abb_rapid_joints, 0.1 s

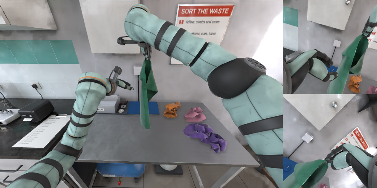R joints 117 24 -62 56 85 -114 103, 614 -13 517, 37 -11 -92, 88 -28 39, 0, tips 12 41 102, 19 46 105, 4 42 103. L joints 58 20 -11 120 63 -123 138, 525 71 400, 46 -74 -50, -85 -53 0, 25, tips 13 -20 104, 18 -58 105, 3 -58 105. Torso joints 333. Base. Head 2 27. Camera 110 3 599, 87 2 -50, 3 -100 0
T_ROB_R: MoveAbsJ [117.1,24.0,-62.2,55.5,84.7,-114.3,103.0], vmax, fine, tool0;
T_ROB_R: g_MoveTo 0.0;
T_ROB_R: Set_thumb [12.4,41.3,101.5];
T_ROB_R: Set_index [18.7,45.8,105.1];
T_ROB_R: Set_middle [3.7,41.6,103.0];
T_ROB_L: MoveAbsJ [57.6,20.1,-10.6,120.2,63.4,-122.6,138.3], vmax, fine, tool0;
T_ROB_L: g_MoveTo 25.4;
T_ROB_L: Set_thumb [12.5,-20.3,104.3];
T_ROB_L: Set_index [17.6,-58.4,105.2];
T_ROB_L: Set_middle [3.2,-58.0,105.3];
Set_torso [333.0];
Set_base [0.0,0.0,0.0];
Set_head [1.5,27.1];

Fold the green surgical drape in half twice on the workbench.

T_ROB_R: Set_thumb [14.7,50.0,97.7];
T_ROB_R: Set_index [16.5,35.5,100.7];
T_ROB_R: Set_middle [3.8,41.6,102.8];
T_ROB_L: g_MoveTo 25.0;
T_ROB_L: Set_thumb [12.8,-21.0,104.4];
T_ROB_L: Set_index [17.6,-58.5,105.2];
T_ROB_L: Set_middle [3.2,-58.1,105.2];
Set_base [-0.2,0.0,0.0];
